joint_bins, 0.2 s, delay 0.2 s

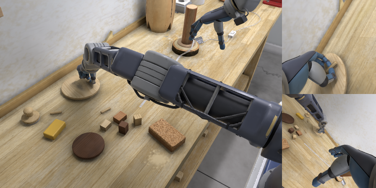R joints -21 -5 -29 142 21 7 -29, 558 -161 269, 0 0 -100, 100 0 0, 81, tips 13 -10 103, 18 89 104, 3 90 105, -11 90 102. L joints 2 86 44 38 119 -32 -161, 950 -25 20, 0 0 -100, -97 26 0, 0, tips 15 -29 90, 17 -46 91, 5 -37 53, -9 -36 47. Torso joints 626. Camera 336 538 667, 41 -63 -66, -83 -56 2

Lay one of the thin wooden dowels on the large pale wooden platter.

128 128 128 128 128 128 128 255 128 128 128 128 128 128 128 128 128 128 128 128 127 129 129 126 128 127 126 7 127 132 129 128 123 130 128 128 128 128 128 128 128
